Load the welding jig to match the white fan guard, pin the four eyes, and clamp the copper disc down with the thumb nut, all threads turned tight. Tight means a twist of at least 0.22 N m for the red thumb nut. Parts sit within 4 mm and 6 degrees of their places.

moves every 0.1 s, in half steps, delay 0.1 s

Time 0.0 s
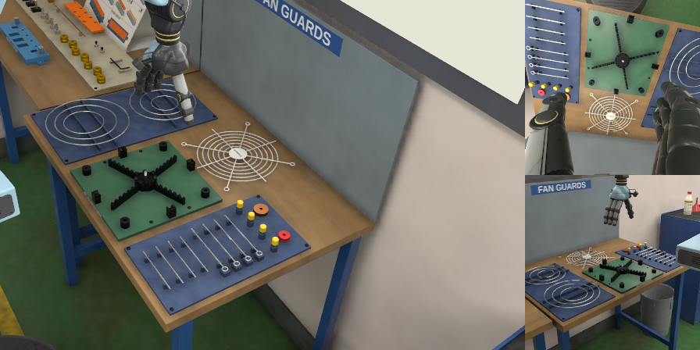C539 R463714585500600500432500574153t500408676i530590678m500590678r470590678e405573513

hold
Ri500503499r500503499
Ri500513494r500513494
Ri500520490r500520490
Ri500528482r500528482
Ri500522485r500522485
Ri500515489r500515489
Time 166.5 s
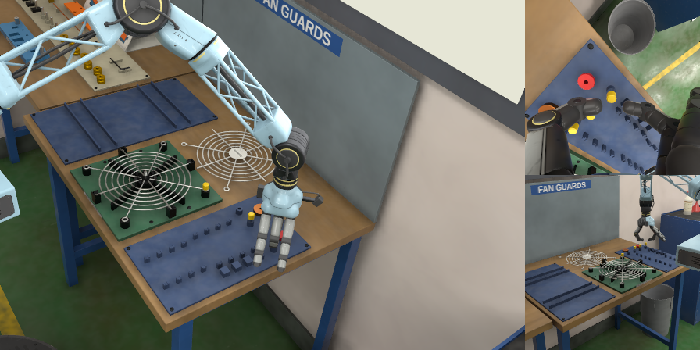C539 R541776528499600496484495401031t500472658i530625657m500526660r470623659e452635548

hold
hold
R500514500
R500530498
R500538498
R502530499
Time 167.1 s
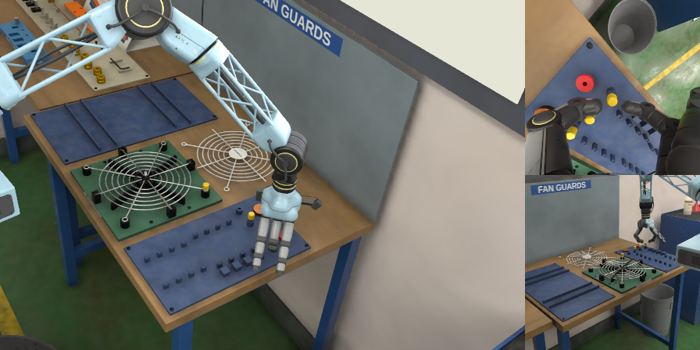C539 R541781528499600495484495401031t500472658i530625657m500526660r470623659e454638548

R500518500
hold
hold
hold
Rt500501500m500499500r500502498
Rt500505500m500495500
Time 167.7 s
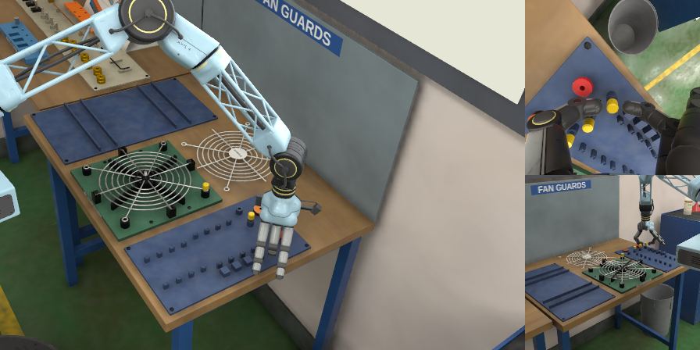C539 R541783528499600496484496401030t500472658i530625657m500526660r470623659e454639548

hold
Rm500495500
Rt500503500m500495500
Rm500495500
Rt500503500m500495500
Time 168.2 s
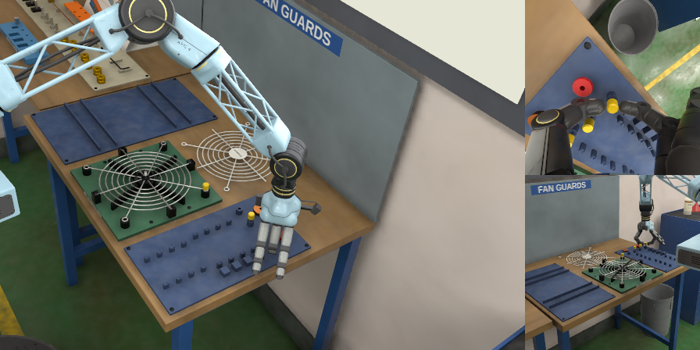C539 R541783528499600496484496401019t500477658i530625657m500519660r470622659e454639548

Rt500503500m500495500
Rt500501500m500499500
Rt500502499i500498501m500496498r500502498
Rt500505497i500495505m500491495r500498502
Rt500507496i500493506m500487493r500494505
R500498500i500492506r500492507
R500488500t500508496i500492506m500487494r500491506
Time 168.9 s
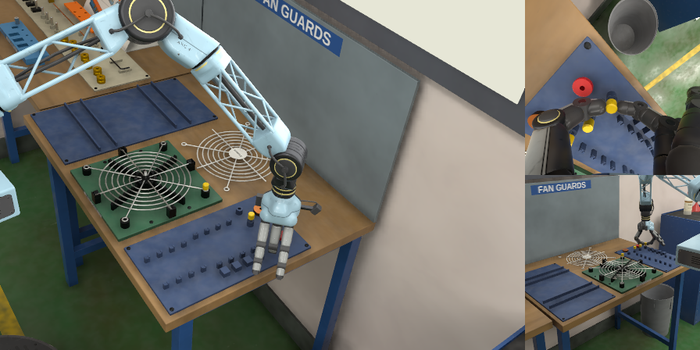C539 R541783528499600496484496401013t500479657i530619662m500515659r470618663e454639548

R500476500i500492506r500493505
R498458500i500492505r500493504
R492444500i500492505r500492505
R466432506500492502500i500492505
R432434509498484501500i500492505r500493504
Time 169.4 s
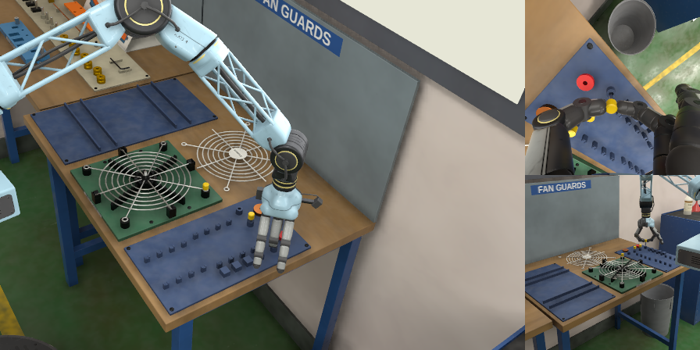C539 R540774528500600496484496401012t500480657i530607670m500515660r470605671e450630548

R391454514498476500500i500492505
R364480517500472500500
R349498517500468502500r500497501
R349502517500466502500
R349500517500466502500r500497501
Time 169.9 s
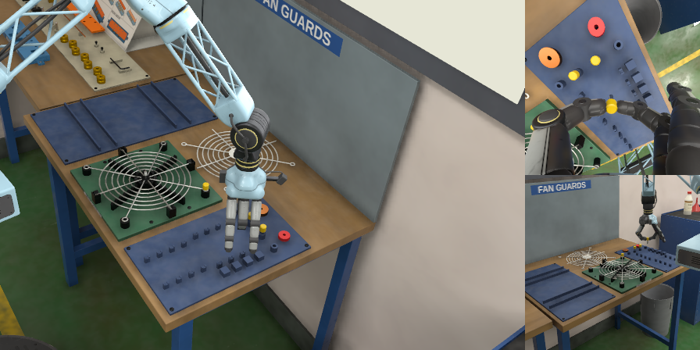C539 R510766532501600495507495400012t500480657i530598675m500515660r470599675e432608549

R349500517500466502500r500496501
R351500520500468502500
R351500520499468504500
R351500518499468504500
R352500516500466502500
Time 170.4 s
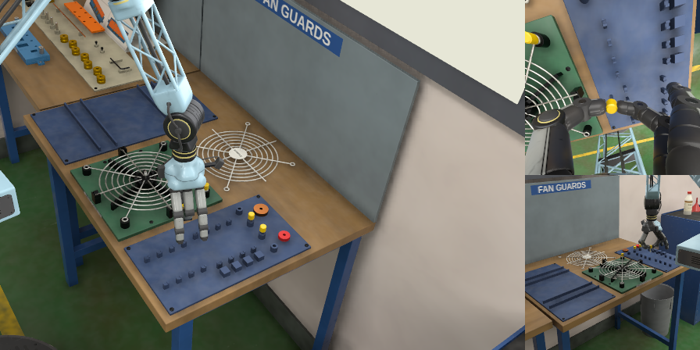C539 R472766536502600496536495407012t500480657i530598675m500515660r470594676e417592545

R362502517500470502500
R377504514500474502500
R409520510500480502500
R441536506500486502500
R473536501
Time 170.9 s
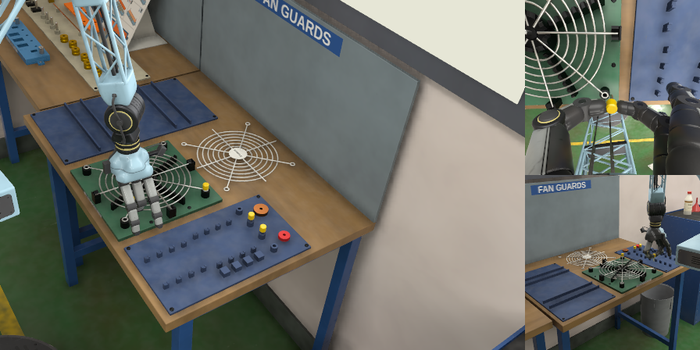C539 R441770540504600496557494418012t500480657i530598675m500515660r470594676e412588542

R491524502
R498510501
R500504500
hold
hold
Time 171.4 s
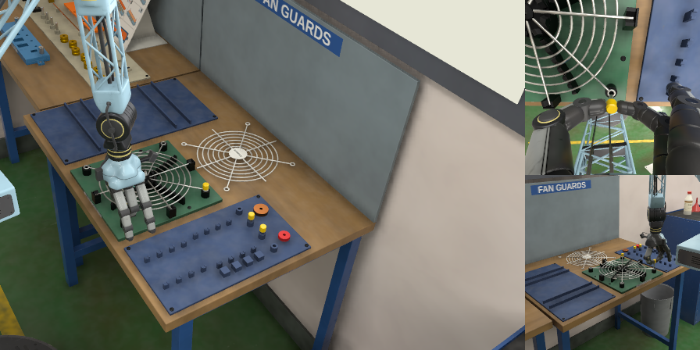C539 R440773540503600496558495419012t500480657i530598675m500515660r470594676e416590542

hold
R500508500502500500500
R500516500
R502518499
R502514499
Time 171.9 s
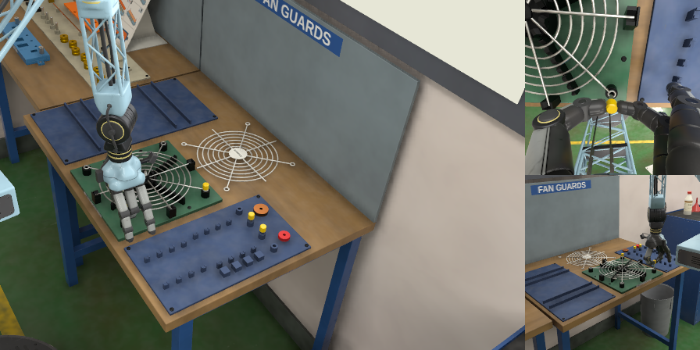C539 R440775540503600496558496418012t500480657i530598675m500515660r470594676e420592541

R500512500
R500512500
hold
R500502500
hold
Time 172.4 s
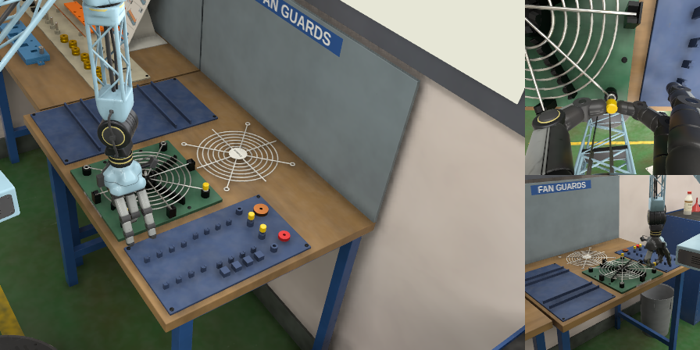C539 R440778540502600497558496418012t500480657i530598675m500515660r470594676e423594540

hold
hold
R500508500t500504499m500493497
R500514500t500500501m500499500
R500516500t500499500m500501500
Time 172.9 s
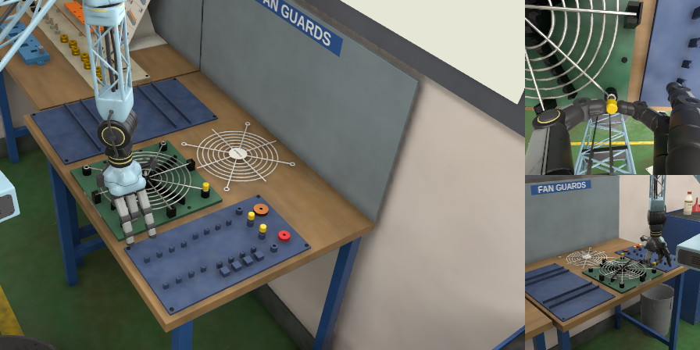C539 R440779540503600497558496419013t500479657i530598675m500515660r470594676e424595540

R500512500
R500508500t500499499m500500499
R500506500t500499499i500502499m500501499r500502499
R500504500t500494500i500503498m500505499r500504498
R500500500t500491501i500514491m500510499r500517491
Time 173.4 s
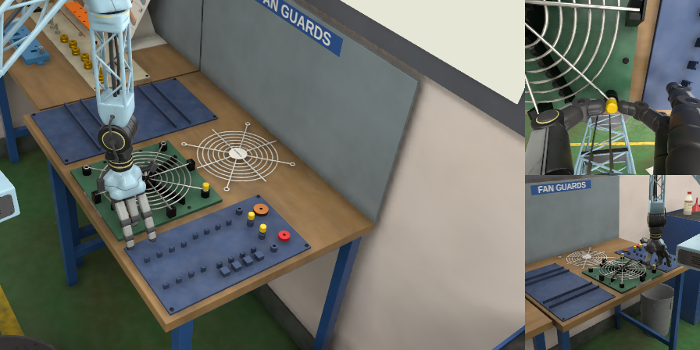C539 R440781540502600497558496418017t500477657i530599675m500517660r470595676e427597540

R500480500t500493500i500515490m500509500r500520489
R502454499t500497500i500516489m500505501r500517490
R518416501500494500500t500501500i500514490r500515489e413436494
R541396500500488502500i500510492r500511492e400430489
R585412499500480502500i500507494e435454488
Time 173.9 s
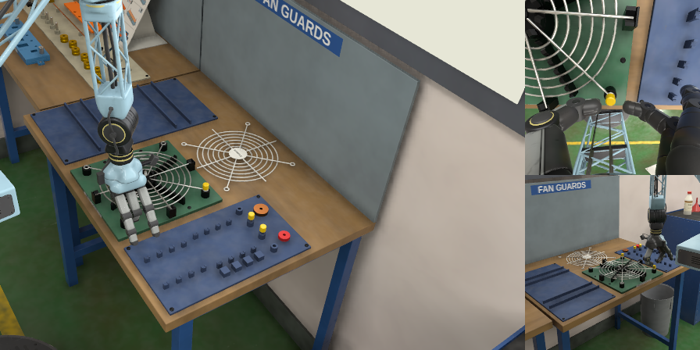C539 R442770540503600497560496420032t500471657i530619662m500526660r470618662e412586538

R622446498500472500500r500504497
R647480498498466500500i500503498r500501499
R653494498498464500500
R651500499498464500500
R651500497500464498500r500502498
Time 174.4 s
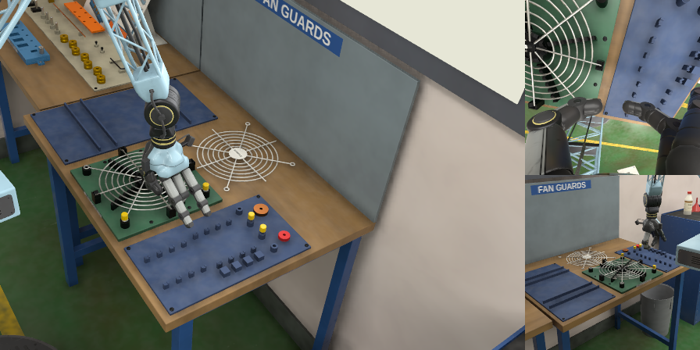C539 R474760540503600497579496439031t500472658i530625657m500526660r470622659e420590535

R651500497500464498500
R649500497500464498500r500504496
R648502501500464498500
R645508500500466498500
R632524499501470496500
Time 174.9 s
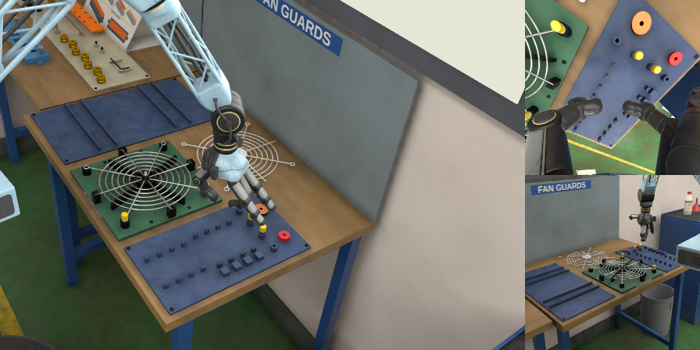C539 R512760540503600498594496466031t500472658i530625657m500526660r470622659e439603530

R612542497501474496500r500504496
R576560501503482497500
R543566501502490499500r500503497
R516552500500496498500
R504530501
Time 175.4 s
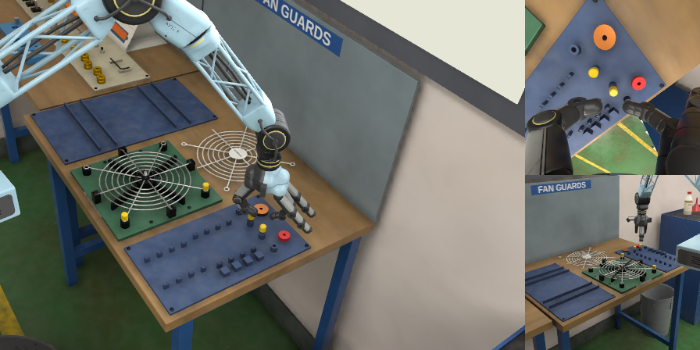C539 R533773539503600499598496483031t500472658i530625657m500526660r470622660e453619528

R498512501r500503497
hold
hold
Rr500503497
R500500500
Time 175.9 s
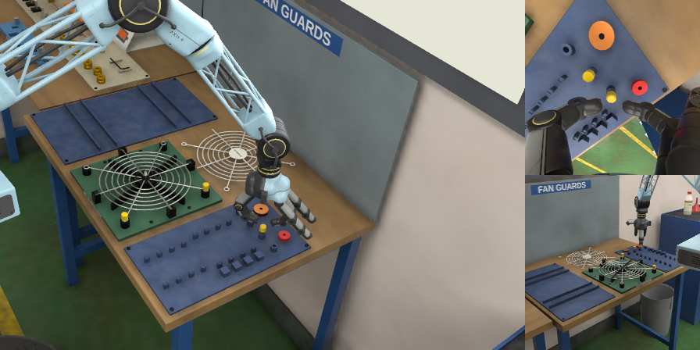C539 R533775539505600499598495483031t500472658i530625657m500526660r470620661e453620528

hold
Rr500503497
R500508500
R500524500r500503497
R500536500r500503497
R500536500r500506494
R500526500
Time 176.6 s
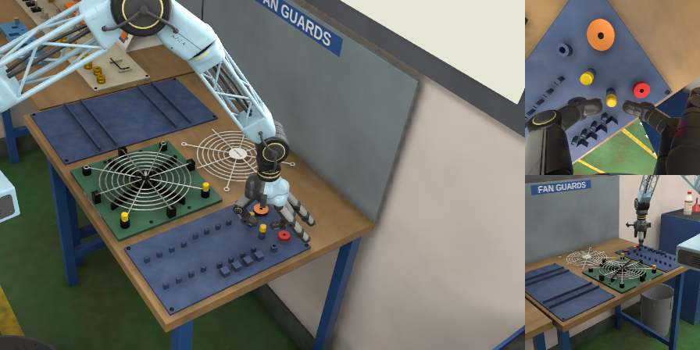C539 R533780539504600499598496483031t500472658i530625657m500526660r470617663e456624529

hold
R500502500
hold
hold
Rt500501500m500498500
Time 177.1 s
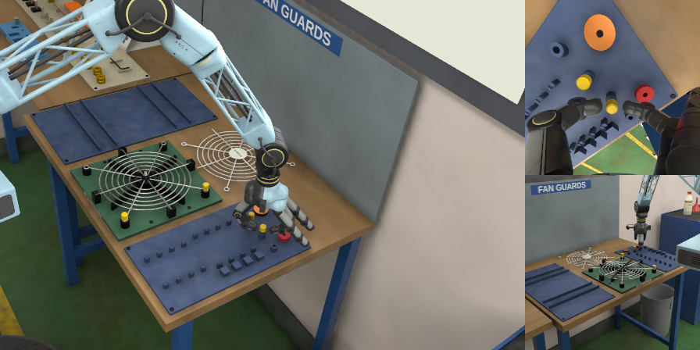C539 R533783539505600499598495483030t500473658i530625657m500525660r470619662e456625529

Rt500505500m500495500
Rm500495500
Rm500495500
Rt500503500m500495500
Rt500503500m500495500
Rt500503500m500495500
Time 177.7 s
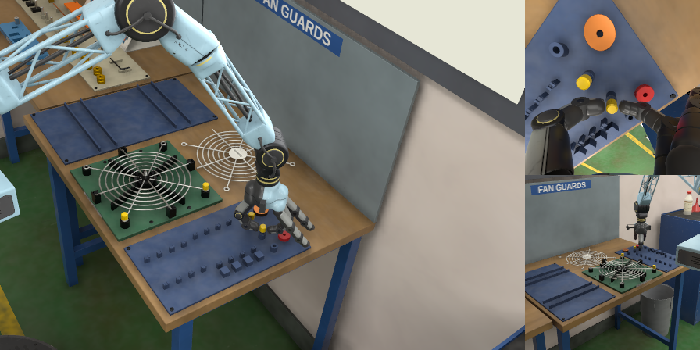C539 R533783539505600499598495483018t500477658i530625657m500518660r470619662e456625529

Rt500504500m500495500
Rt500500499m500498499
Rt500503497i500497502m500493496r500503497
Rt500506496i500493506m500489493r500499501
Rt500507496i500493506m500488493r500496503
R500498500t500508497i500492506m500487494r500494504
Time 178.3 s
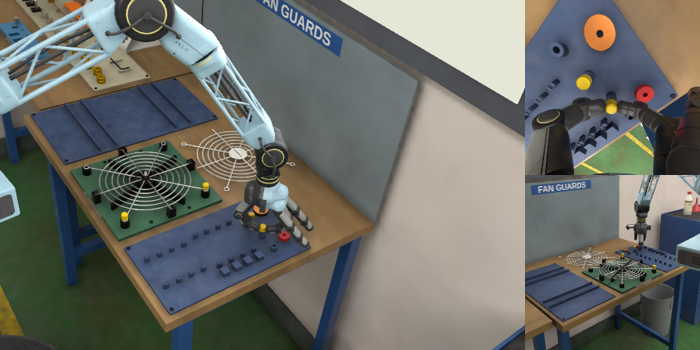C539 R533783539505600499598495483013t500479657i530620661m500515659r470616664e456625529

R500490500i500492506r500494505
R500478500i500492506r500492505
R498458500i500492505r500492505
R495442505i500492505r500493505
R474432529i500492505r500493504
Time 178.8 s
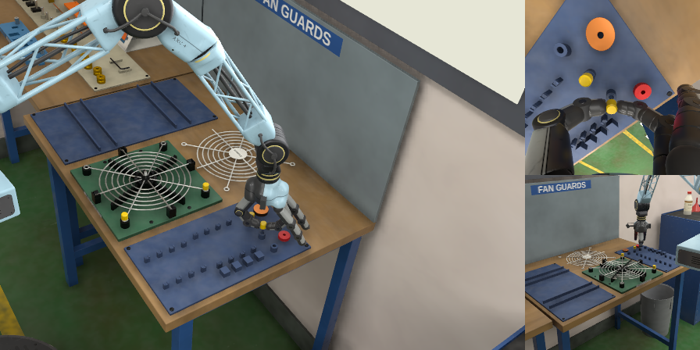C539 R533777539505600499598495483013t500480657i530609669m500515660r470606671e453620528

R450436558i500492505r500496502
R424458588i500493504r500501499
R409482605i500496502r500499500
R401498613r500497501
R401500615i500499500
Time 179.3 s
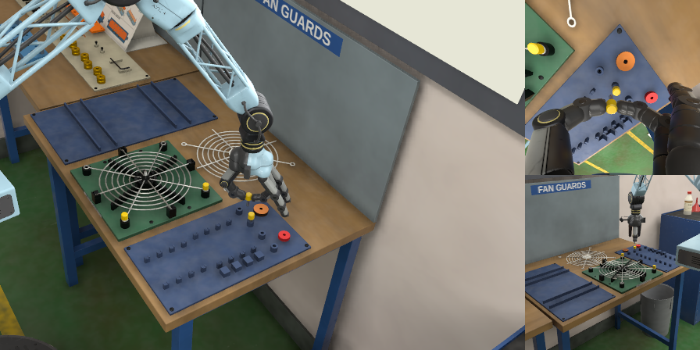C539 R517766558505600499598495483012t500480657i530599675m500515660r470602673e439609540

R399500615i500498501r500496502
R399500615r500496502
R399500615i500497501r500496502
R399500615
R401500615
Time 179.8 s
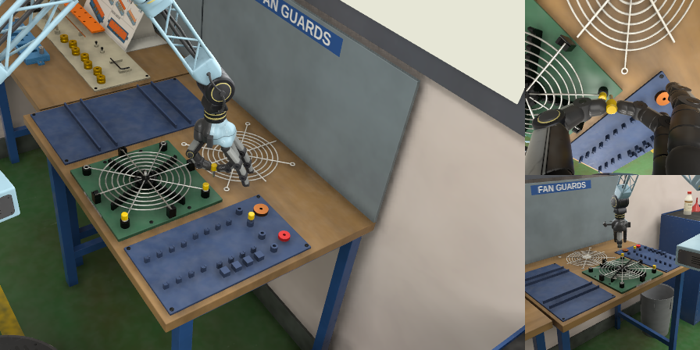C539 R489766590505600499598495483012t500480657i530596676m500515660r470596676e422606558

R401500613
R399500613
R402500611
R407502606
R418506595502498500500
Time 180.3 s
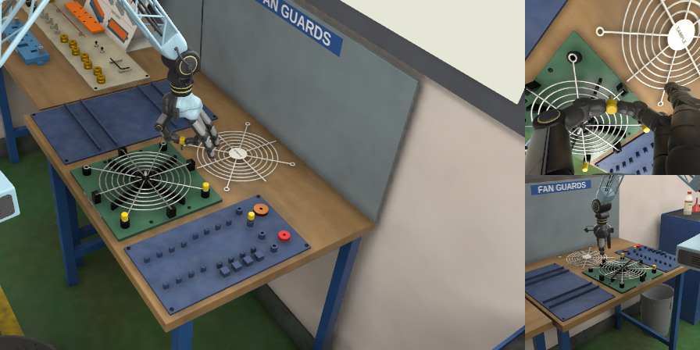C539 R466766615505600499598495483012t500480657i530595676m500515660r470595676e404607573

R439520571
R460534545
R480536522
R494524509
hold
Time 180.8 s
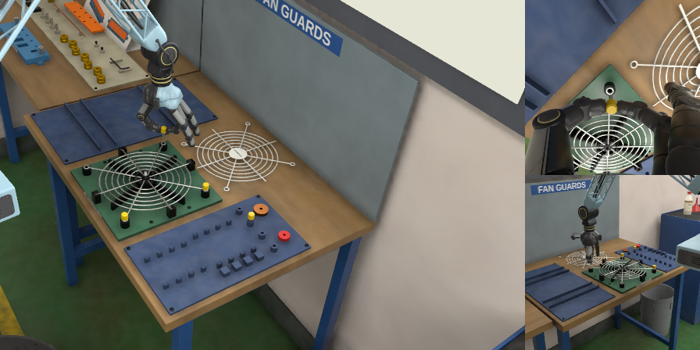C539 R455773629505600499599495484012t500480657i530595676m500515660r470595676e400613580

R500502498
hold
hold
hold
hold
R502508500498500500500
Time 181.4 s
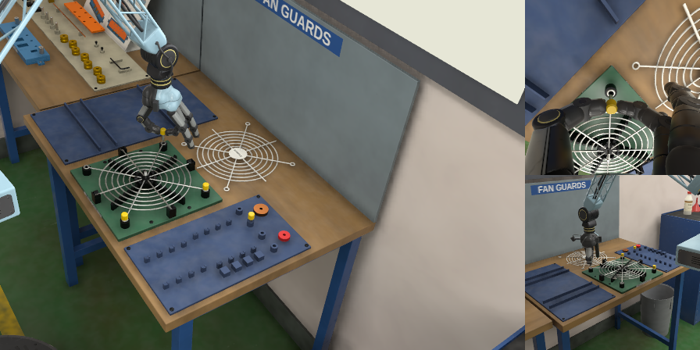C539 R455773629505600500599495484012t500480657i530595676m500515660r470595676e400613580

R502514500
R501518502
R500514502
R500512500
R500510500
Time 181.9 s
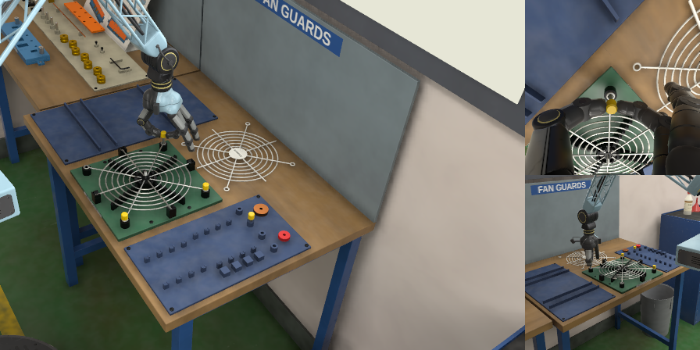C539 R455777629505600499599495484012t500480657i530595676m500515660r470595676e400616582

R500506500
hold
hold
hold
R500508498t500506497i500499500m500490495
R500514498t500502499i500499500m500496498
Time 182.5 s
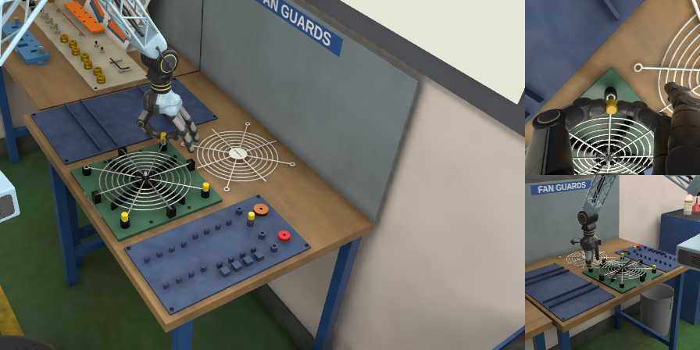C539 R455778629505600499599495484012t500480657i530595676m500515660r470595676e401616582

R500516500t500499500i500501500m500500501
R502512500i500501500m500501500
R500508500t500499500
R500506500t500499500m500501499
R500504500t500497500m500502499
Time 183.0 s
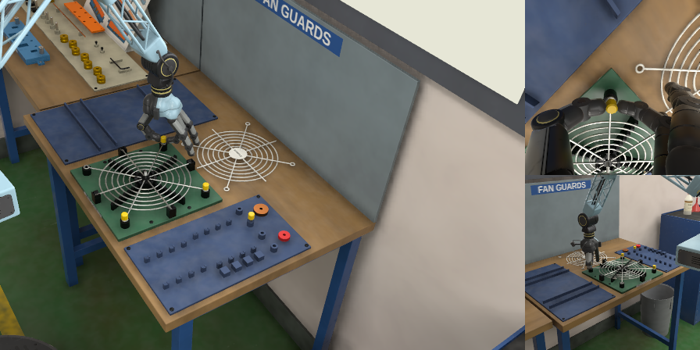C539 R455781629505600499599495484016t500478658i530596676m500517660r470595676e402618583

R500500498t500492501i500509495m500508499r500510495
R500480498t500492500i500517491m500509500r500517491
R502456499t500495500i500520488m500507500r500523486
R511418488500494500500t500499500i500516489r500519487
R526398471500484500500t500501500i500512491r500512490
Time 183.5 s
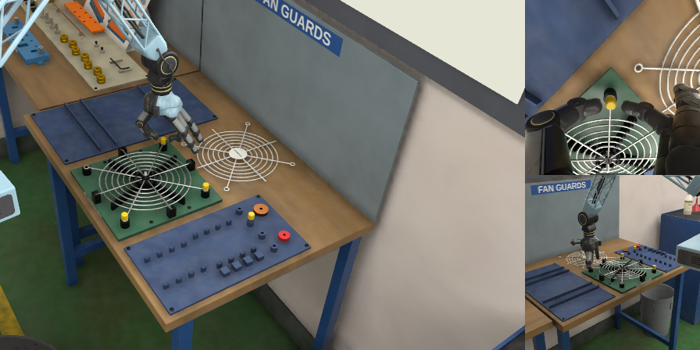C539 R455773628505600499599495485032t500471658i530614665m500526660r470617664e400613580

R553410439500466500500i500510492r500506495
R576444410500450502500r500505496
R592476399500444502500
R591492401500444502500r500504496
R584500406500446500500i500502498
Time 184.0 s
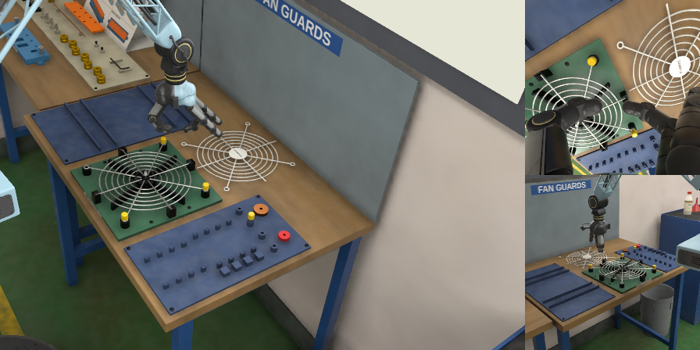C539 R472760611505600501598495520031t500472658i530623658m500526660r470622659e414601560

R581500409500448500500r500503497
R583500408500450500500r500505496
R583500408500448500500
R581500409500448500500r500503497
R583500408500448500500
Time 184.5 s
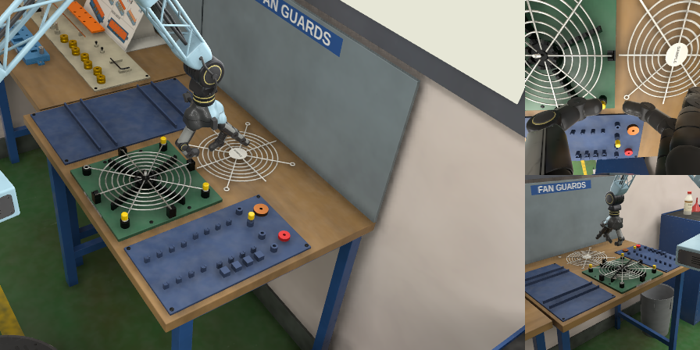C539 R492760588504600503578495563031t500472658i530623659m500526660r470625657e432601540

R584500406500448502500
R586502404500446502500
R589504403502444500500
R586516406502446500500
R578534412500452500500
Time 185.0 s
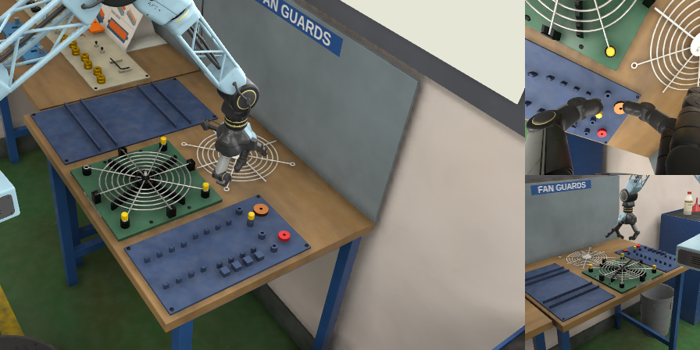C539 R514760564502600505540495592031t500472658i530623659m500526660r470625657e448607516

R558554434500462500500
R537566460500476500500
R518558480500488498500
R506540493
R500518500
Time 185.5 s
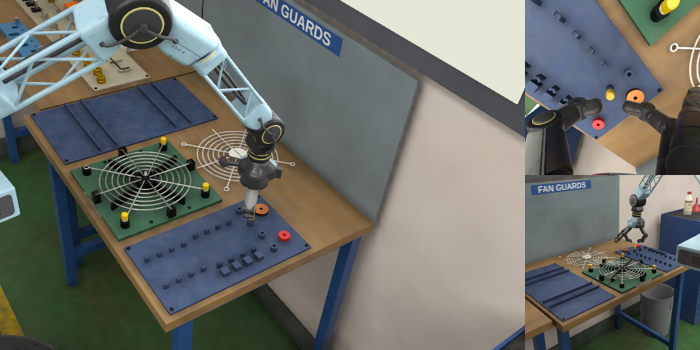C539 R525774551500600505516495599031t500472658i530623659m500526660r470625657e458619509

hold
R500502500
hold
hold
hold
R500516500
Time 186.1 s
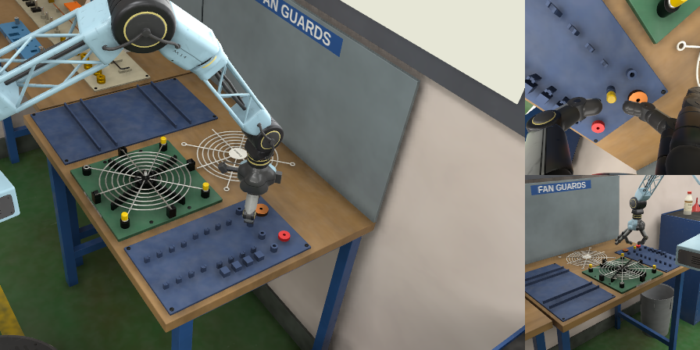C539 R525775551501600505516495599031t500472658i530623659m500526660r470625657e459619509

R500530500
R500538500
R502532500
R500520500
hold
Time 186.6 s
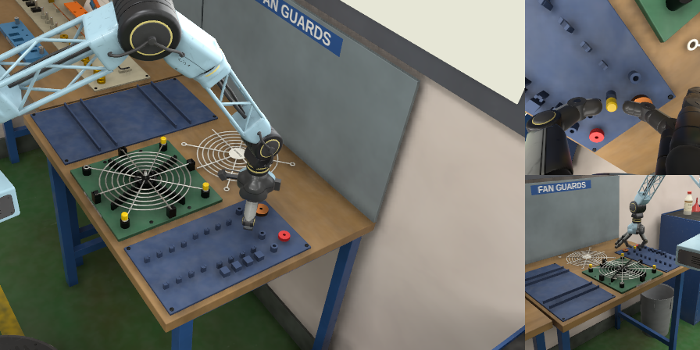C539 R526783551501600505516495599031t500472658i530623659m500526660r470625657e461624510

hold
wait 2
Rt500502500i500502498m500499500
Rt500505500m500495500
hold
Rt500504500
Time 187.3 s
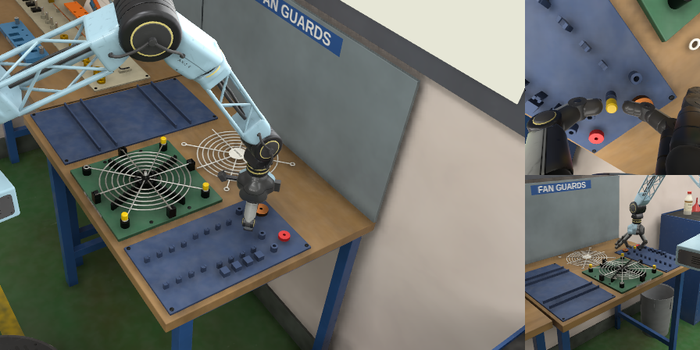C539 R525783551501600505516495599027t500474658i530622659m500524660r470625657e461624510

Rt500503500m500495500
hold
Rt500503500m500496500
Rt500503500m500495500
Rt500504500
Rt500500499m500498499
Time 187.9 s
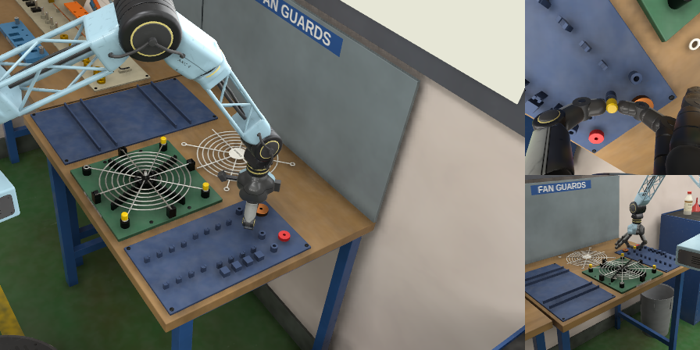C539 R526782551501600505516495599015t500479658i530622660m500517660r470625657e461624510

Rt500503497i500499500m500494496r500495504
Rt500506496i500496503m500489494r500493506
R498498500t500507496i500493506m500488494r500493506
R498490500t500508497i500494505m500488495r500492506
R500478500i500495503r500492506
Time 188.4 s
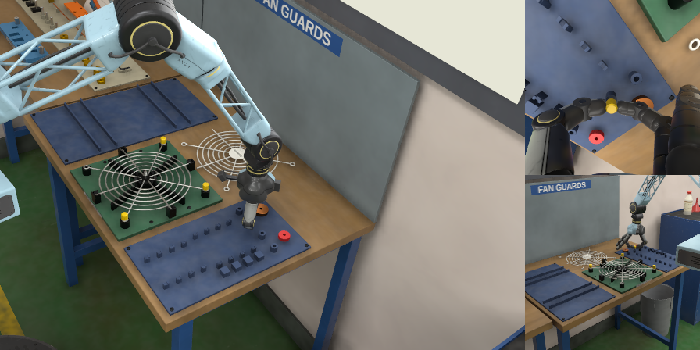C539 R525782551501600505516495599013t500479657i530614666m500515659r470617663e461623510

R500460500i500495503r500492506
R494446500i500497502m500488494r500492505
R468434511r500492505
R439432522r500492505
R400454535r500492505
